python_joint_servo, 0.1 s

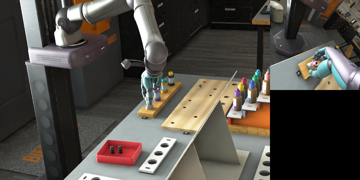R joints -5 73 -58 68 -121 -105 1, 511 -159 61, -2 -4 -100, -61 79 -2, 42, tips 15 18 125, 24 75 125, 6 75 125, -10 40 66, -22 39 60. Torso joints 682. Base. Camera 1266 -1505 733, -48 79 -38, 87 49 -8
arm.servo_j([-0.079, 1.280, -1.009, 1.178, -2.113, -1.827, 0.015])
arm.gripper.move(0.042)
arm.move_thumb(0.015, 0.018, 0.125)
arm.move_index(0.024, 0.075, 0.125)
arm.move_middle(0.006, 0.075, 0.125)
arm.move_ring(-0.010, 0.040, 0.066)
arm.move_little(-0.022, 0.039, 0.060)
torso.move(0.682)
base.move(0.000, 0.000, 0.000)

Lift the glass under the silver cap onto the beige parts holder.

arm.servo_j([-0.036, 1.214, -0.988, 1.367, -1.835, -1.703, 0.438])
arm.gripper.move(0.041)
arm.move_thumb(0.015, 0.019, 0.124)
arm.move_index(0.024, 0.074, 0.125)
arm.move_little(-0.021, 0.039, 0.060)
